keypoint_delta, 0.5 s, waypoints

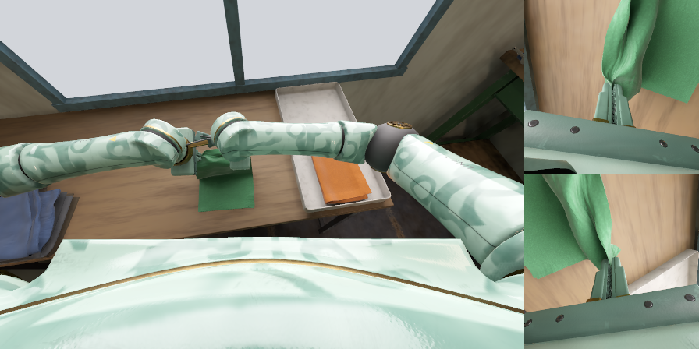R -59 488 311, -4 90 42, -5 -43 90, 3. L -191 488 294, -1 91 42, 5 42 -90, 3. Base. Head 0 64. Camera 1404, 0 90 44, 100 0 0

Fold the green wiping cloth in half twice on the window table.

R497517526499497504500501496 L498516526499497504500501496 B500500500
